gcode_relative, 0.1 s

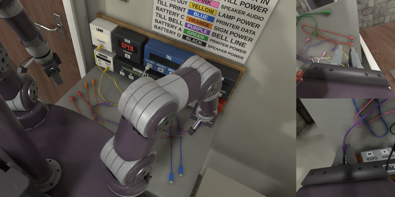R 477 -302 79, 36 0 -93, 1 100 0, 11. L 270 285 208, 12 -6 -99, 42 91 0, 24. Base. Camera -130 -312 896, 57 26 -78, 48 -87 6

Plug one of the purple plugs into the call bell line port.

T1 G91 G1 X12.5 Y0.6 Z-5.5 A-0.1 B0.1 C0.2 S0.0
T2 G91 G1 X0.3 Y-0.2 Z0.0
